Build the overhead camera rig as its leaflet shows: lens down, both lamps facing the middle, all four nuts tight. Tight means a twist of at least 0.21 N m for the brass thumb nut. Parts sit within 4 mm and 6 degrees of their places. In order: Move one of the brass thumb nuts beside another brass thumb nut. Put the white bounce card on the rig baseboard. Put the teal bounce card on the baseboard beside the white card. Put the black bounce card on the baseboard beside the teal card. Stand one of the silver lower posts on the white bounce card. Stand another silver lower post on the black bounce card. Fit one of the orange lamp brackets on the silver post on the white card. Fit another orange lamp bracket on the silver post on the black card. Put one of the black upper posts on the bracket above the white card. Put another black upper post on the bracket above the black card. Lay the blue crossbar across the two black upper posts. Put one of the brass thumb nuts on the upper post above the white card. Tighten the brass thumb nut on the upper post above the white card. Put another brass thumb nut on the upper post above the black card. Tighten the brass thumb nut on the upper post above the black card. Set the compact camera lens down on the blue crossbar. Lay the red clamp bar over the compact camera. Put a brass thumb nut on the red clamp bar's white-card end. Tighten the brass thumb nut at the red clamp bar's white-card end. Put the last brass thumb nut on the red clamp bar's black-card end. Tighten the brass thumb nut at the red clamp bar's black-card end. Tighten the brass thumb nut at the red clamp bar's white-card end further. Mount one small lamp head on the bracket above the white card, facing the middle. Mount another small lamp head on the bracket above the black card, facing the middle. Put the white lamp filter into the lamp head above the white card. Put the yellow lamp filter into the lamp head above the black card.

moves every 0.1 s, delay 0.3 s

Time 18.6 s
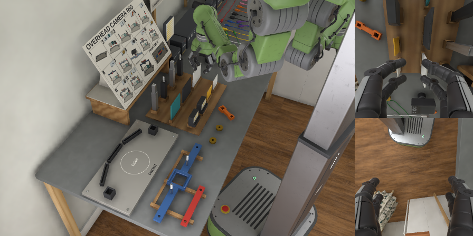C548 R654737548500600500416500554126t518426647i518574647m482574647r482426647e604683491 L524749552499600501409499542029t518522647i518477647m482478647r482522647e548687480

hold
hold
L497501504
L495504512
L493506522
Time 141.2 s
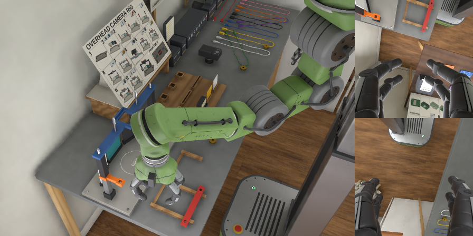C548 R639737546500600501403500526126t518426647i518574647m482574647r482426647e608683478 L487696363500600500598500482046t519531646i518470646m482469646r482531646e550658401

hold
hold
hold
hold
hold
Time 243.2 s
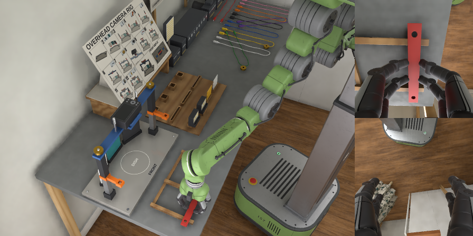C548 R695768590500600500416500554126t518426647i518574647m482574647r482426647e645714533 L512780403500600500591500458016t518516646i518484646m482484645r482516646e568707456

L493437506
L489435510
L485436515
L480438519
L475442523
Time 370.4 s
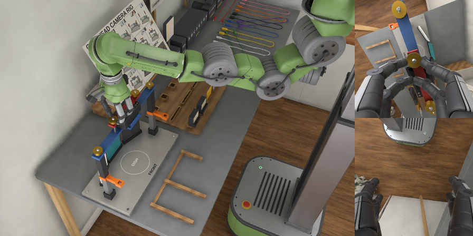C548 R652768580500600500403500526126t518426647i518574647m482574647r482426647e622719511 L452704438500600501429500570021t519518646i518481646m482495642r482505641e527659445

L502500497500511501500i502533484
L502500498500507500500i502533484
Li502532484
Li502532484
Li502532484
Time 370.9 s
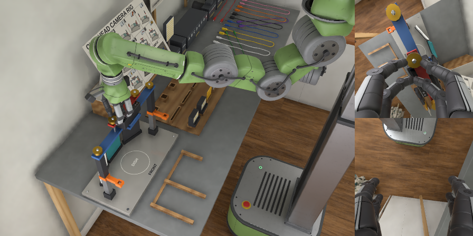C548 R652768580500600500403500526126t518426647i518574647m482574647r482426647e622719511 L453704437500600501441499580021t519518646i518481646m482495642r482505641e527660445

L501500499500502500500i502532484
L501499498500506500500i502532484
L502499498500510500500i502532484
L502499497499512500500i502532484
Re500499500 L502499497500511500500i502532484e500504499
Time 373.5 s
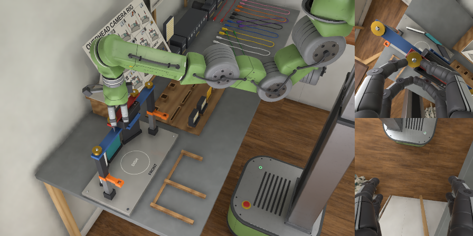C548 R652768580500600500403500526126t518426647i518574647m482574647r482426647e622719511 L453704435500600501487499599021t519519646i518481646m482495642r482505641e528660444

Li504532484
L501499500500501500500i504532484
L501500499500505500500i504532484
L501500499500510500500i504532484
L501499498500512500500i504532484
Re500499500 L501499498500512500500i504532484e499501499
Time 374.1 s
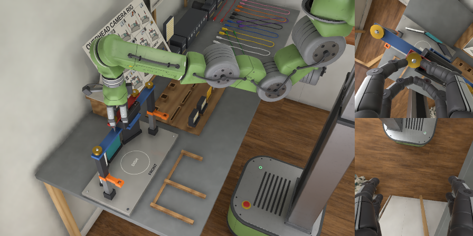C548 R652768580500600500403500526126t518426647i518574647m482574647r482426647e622719511 L453704435500600500491500600021t519519646i518481646m482495642r482505641e528659444

L501499499500508500500i504532484
Li504528486
L501499500i504528486
Li504528486
Lt500484493i503522490m500513493r500487493
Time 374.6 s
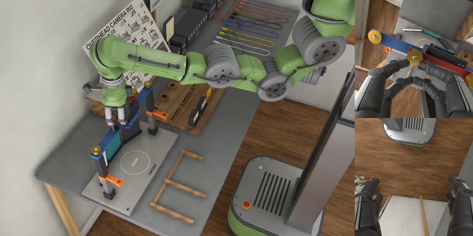C548 R652768580500600500403500526126t518426647i518574647m482574647r482426647e622719511 L453704434501600500508500600016t518516645i518485645m482495642r482505641e528659444

L501498500t500494498i501508497m500504498r500496498
Lt500501500i500499500m500499500r500501500
Lt500501500i500499500m500499500r500501500
L501498500t500501500i500499500m500499500r500501500
Lt500501500i500498500m500498500r500502500
L501499500500498500500t501505500i500494500m500492501r500508501
L501499502500488500500t501512500i500489500m500483503r500518503
L501499504500476500500t501514500m500482504r500518504
L501499507500462501500t501507500i500493501m500486503r500514503
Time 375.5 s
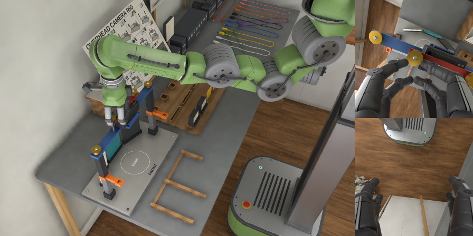C548 R652768580500600500403500526126t518426647i518574647m482574647r482426647e622719511 L453704434501600500508500600023t517520646i518481646m482491642r482508642e528659443

L500499509500452501500t500499500
L499499509500447500500r500504500
L497499507500448500500m500498500r500502500e495500503
L496499505500456500500e496496502
L497499504500467500500
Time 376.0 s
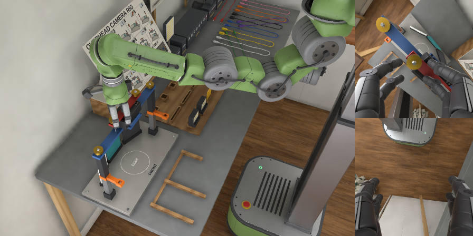C548 R652768580500600500403500526126t518426647i518574647m482574647r482426647e622719511 L453704436500600500449500586045t518531646i518470647m482472646r482528646e526663445

L499499502500482500500
hold
L501499500500499500500
hold
hold
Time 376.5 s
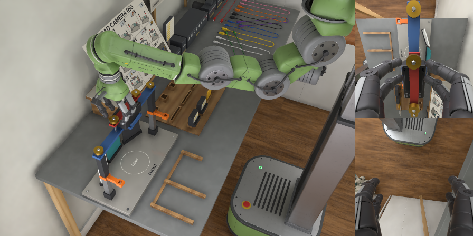C548 R652768580500600500403500526126t518426647i518574647m482574647r482426647e622718511 L451704438500600500410500543044t518530646i518470647m482470646r482529646e525663445

L502499501500501501500t500498500i500503499m500502500r500498500
L502500501500502501500t500492500i500509499m500508500r500493500
Lt500489500i500512500m500511500r500489500
Lt500489500i500511500m500512500r500489500
Lt500489500i500511500m500512500r500489500
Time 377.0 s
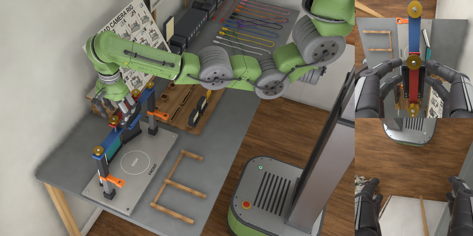C548 R652768580500600500403500526126t518426647i518574647m482574647r482426647e622718511 L451704438500600500410500543043t518529646i518471647m482471646r482529646e525663445

Lt500497499i500505498m500504499r500497499
Lt500489495i500519492m500513494r500487494
Lt500481491i500530485m500522488r500478488
Lt500478489i500532483m500523486r500477487
Lt500476489i500534483m500518490r500482491
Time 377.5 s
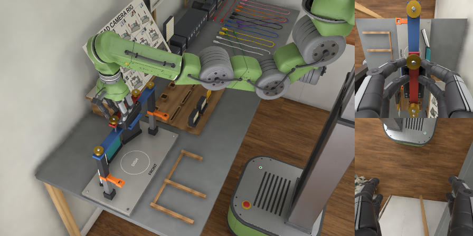C548 R652768580500600500403500526126t518426647i518574647m482574647r482426647e622718511 L451704438499600500410499544024t518519648i518479648m482486646r482515646e525663445

Lm500517491
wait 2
L501498500500501500500
L502498500500505500500
L503498500500508500500
L503498500500506500500
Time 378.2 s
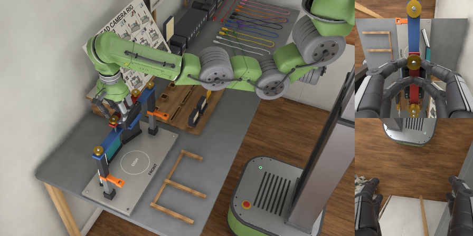C548 R652768580500600500403500526126t518426647i518574647m482574647r482426647e622718511 L451704438500600500411499545022t518518646i518481646m482495641r482505641e525663445

L502498500
hold
hold
L502498500500506500500
L503498499500510500500
hold
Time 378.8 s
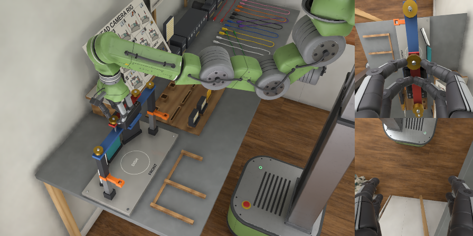C548 R652768580500600500403500526126t518426647i518574647m482574647r482426647e622718511 L451704438500600501414500552022t518518646i518481646m482495641r482505641e525663445

L502498500499503501500
hold
hold
L501498501500500500500
hold
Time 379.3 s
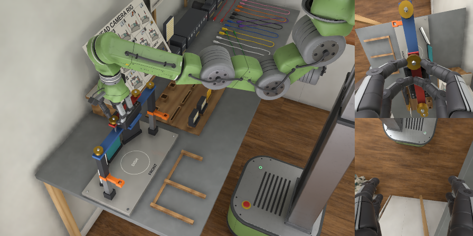C548 R652768580500600500403500526126t518426647i518574647m482574647r482426647e622718511 L451704438500600501419500559021t518518646i518481646m482495641r482505641e526662445

L502498500500502500500
L502498500500505500500
L503498499500508500500
L503498499500509500500
L503498500500507500500
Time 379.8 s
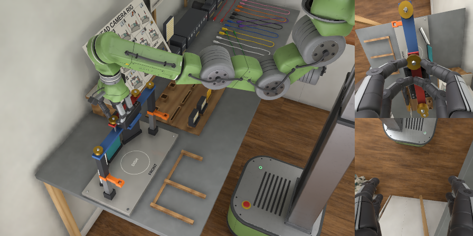C548 R652768580500600500403500526126t518426647i518574647m482574647r482426647e622718511 L451704438500600500420500560021t518518646i518481646m482495641r482505641e526662445

hold
hold
hold
hold
hold
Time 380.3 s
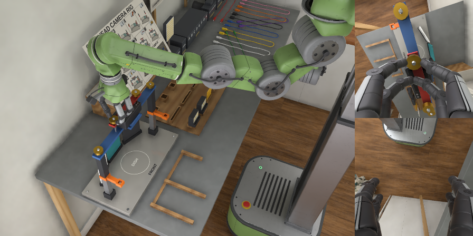C548 R652768580500600500403500526126t518426647i518574647m482574647r482426647e622718511 L452704438500600501426500567022t519518646i518481646m482495641r482505641e526661445

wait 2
L502498500500506501500
L503498500500511501500
L503498499500513500500
L503498499500512500500
L502498500500508500500
Li501534484
Li501534484
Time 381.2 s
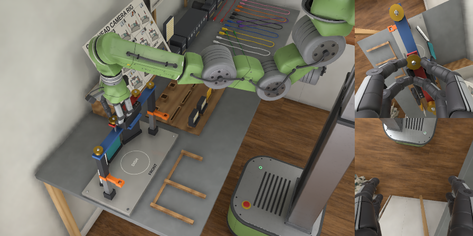C548 R652768580500600500403500526126t518426647i518574647m482574647r482426647e622718511 L452704437500600501434499575022t519518646i518481646m482495641r482505641e527661445

Li501534483
Li502534483
L501499501500496501500i502534483
L500499501500491501500i502534483
L500498502500488500500i502534483
L500498502500489500500t499482493i502527489m500514494r500487494
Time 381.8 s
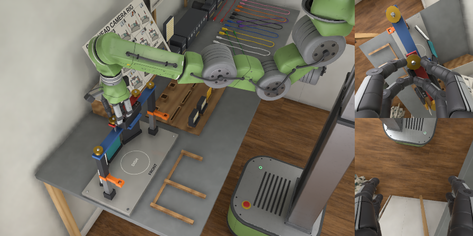C548 R652768580500600500403500526126t518426647i518574647m482574647r482426647e622718511 L452704437500600501438499579022t519518646i518480647m482495641r482505641e527661445

L500498501500493500500t500494498i501510497m500505498r500495498
L501497501t501501500i500499500m500499500r500501500
Lt501501500
Lt501501500i500498500m500499500r500501500
Lt500502500i500498500m500498500r500502500
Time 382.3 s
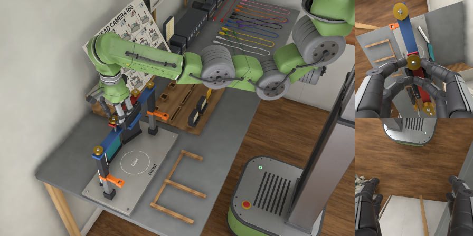C548 R652768580500600500403500526126t518426647i518574647m482574647r482426647e622718511 L452704438500600501426499567023t518519646i518480647m482494642r482506642e526661445

L502498500t500506500i500495500m500492501r500508501
L502491501t499511500i500490500m500482503r500518503
L503482501t499508500i500492500m500481504r500519504
L505469502500499500500i500496500m500486503r500515503
L510463501499497500500t500500499i500501500
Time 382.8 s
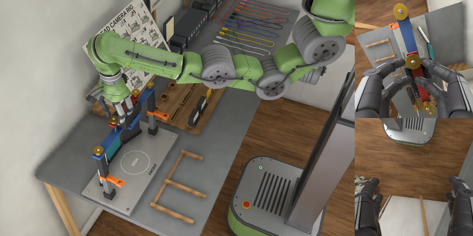C548 R652768580500600500403500526126t518426647i518574647m482574647r482426647e622718511 L452703438500600501426499567038t519526647i518473647m482485644r482515643e526660445

L521473501500497500500t500499500e514487501
L532493501500497500500m500498500e524506501
Re501500500 L541519501500497499500e534526502
L545536502500496499500
L546547506500496499500
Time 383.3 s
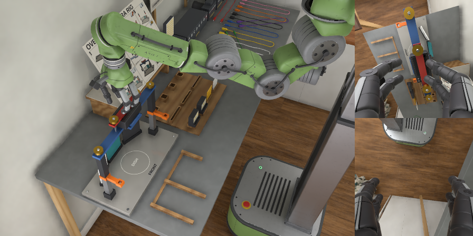C548 R652768580500600500403500526126t518426647i518574647m482574647r482426647e622719511 L459691438499600501423499564044t518530647i518470647m482471647r482529646e532654445

L544550511500496498500
L542551518500496498500
L539551524500495498500
L537550531500495499500
L534548536500496499500
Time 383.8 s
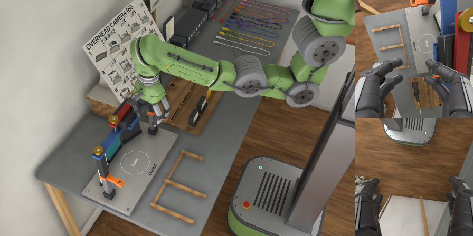C548 R652768580500600500403500526126t518426647i518574647m482574647r482426647e622718511 L481713443499600500419499558043t518529647i518470647m482470647r482529646e554677449

L532546540501496499500
L531544542501496499500
L529540545500495499500
L527536548500495500500
L527532551501496500500
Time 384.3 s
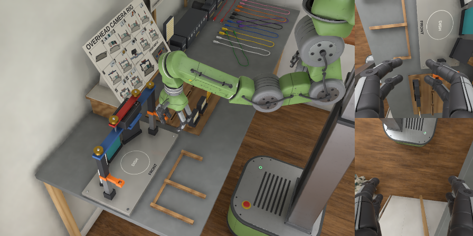C548 R652768580500600500403500526126t518426647i518574647m482574647r482426647e622718511 L497735459499600500415499552043t518529647i518470647m482470647r482529646e568694453

L526528552501496500500
L524525551501496500500e509511507
Re500499500 L522523548501496500500e505509507
L516518536
L509511523501499500500
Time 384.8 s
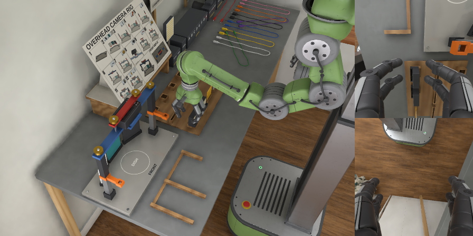C548 R652768580500600500403500526126t518426647i518574647m482574647r482426647e622718511 L510753486499600499411500545043t518529647i518470647m482470647r482529646e579707457

L504505511
hold
hold
hold
hold
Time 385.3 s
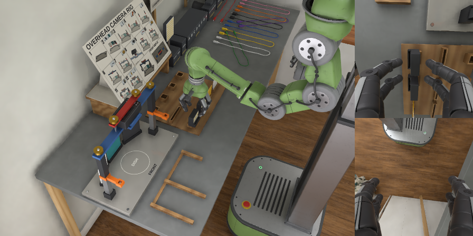C548 R652768580500600500403500526126t518426647i518574647m482574647r482426647e622718511 L516760500500600500409500542043t518529647i518470647m482470647r482529646e580710460

hold
L500501498
L499501498
hold
hold
hold
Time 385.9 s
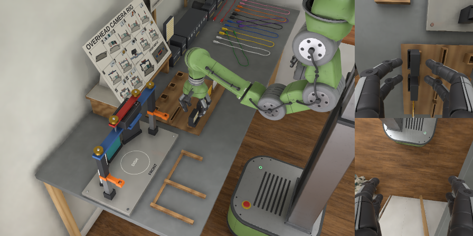C548 R652768580500600500403500526126t518426647i518574647m482574647r482426647e622718511 L515760499500600500409500542043t518529647i518470647m482470647r482529646e580710460

Re500508501 L500505500e499507500
L500512500
L500516499
L500515499t500497500i500504499m500503500r500498500
L500516499t500491500i500509499m500508500r500492500
L500512500t500488500i500513500m500512500r500489500
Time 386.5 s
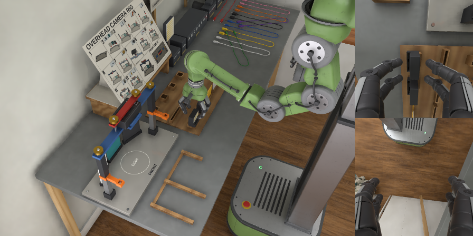C548 R652768580500600500403500526126t518426647i518574647m482574647r482426647e622720511 L515763499500600500409500542043t518529647i518470647m482470647r482529646e580713460

L501506500t500488500i500512500m500512500r500489500
Lt500492500i500511500m500512500r500489500
Lt500499500i500501500m500505500r500496500
Lt500495498i500507497m500506498r500495498
Lt500486494i500520491m500517492r500483492
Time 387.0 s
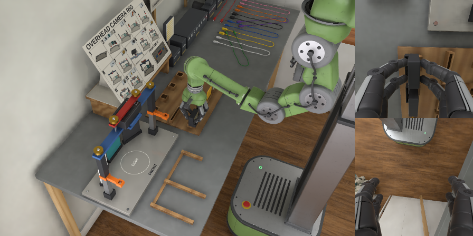C548 R652768580500600500403500526126t518426647i518574647m482574647r482426647e622720511 L515769499500600500409500542019t518517647i518482647m482483647r482518647e580715460

Lt500478489i500530484m500528485r500472485
Lt500476488i500533483m500531483r500469484
hold
hold
L500492500
L500484499500499500500
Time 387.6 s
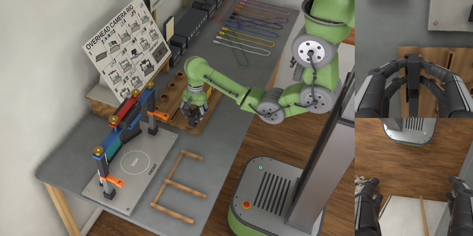C548 R652768580500600500403500526126t518426647i518574647m482574647r482426647e622720511 L515770499500600500409500542016t518515646i518484646m482485646r482516646e580715460

L499478495500496500500
L496476487500492500500
L489475472500485500500
L483477457500479500500
L479477448500476500500
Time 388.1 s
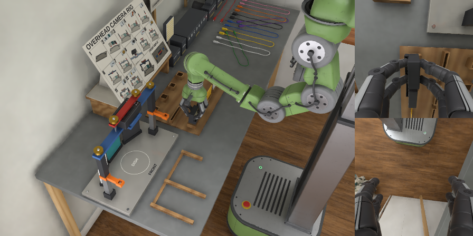C548 R652768580500600500403500526126t518426647i518574647m482574647r482426647e622720511 L514762497499600500407499537016t518515646i518484646m482485646r482516646e580713459

L477478444500474499500
L476479443499474499500
L474480442499474500500
L472481443499473500500
L469481445499473500500
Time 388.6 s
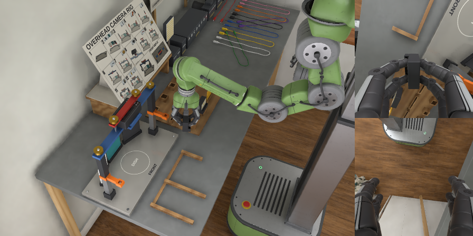C548 R652768580500600500403500526126t518426647i518574647m482574647r482426647e622720511 L504750471500600501400500496016t518515646i518484646m482485646r482516646e576708455

L466483447499473500500e465484487
L463484448499473500500e462482485
L461484452499474500500e458482483
L458483455499474501500e457481481
Re500501500 L455482457499473501500e454480480
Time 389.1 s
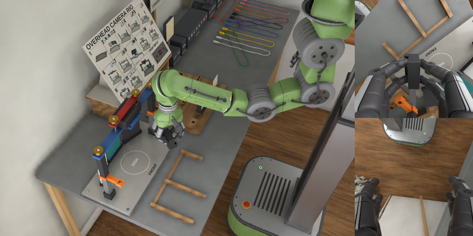C548 R652768580500600500403500526126t518426647i518574647m482574647r482426647e622720511 L489742445500600501411501454016t518515646i518484646m482485646r482516646e564703450

L454481459499474501500
L457483464499476501500
L462486470499479502500
L473491479499486502500
L483494487499493502500
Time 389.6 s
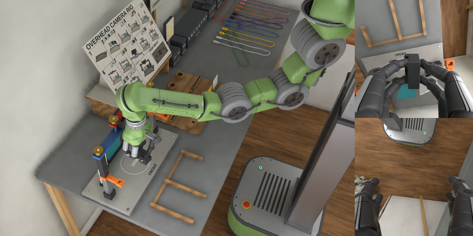C548 R652768580500600500403500526126t518426647i518574647m482574647r482426647e622720511 L466734423501600501442501419016t518515646i518484646m482485646r482516646e540692440

L493497495
L498497499
hold
hold
hold
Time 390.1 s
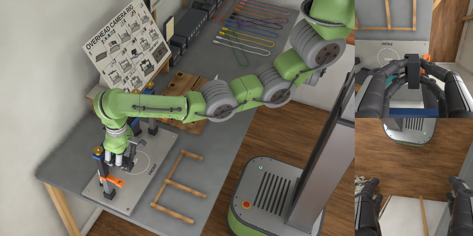C548 R652768580500600500403500526126t518426647i518574647m482574647r482426647e622720511 L456731414500600500457500410016t518515646i518484646m482485646r482516646e528684434

hold
L502498501
L502498502
hold
hold
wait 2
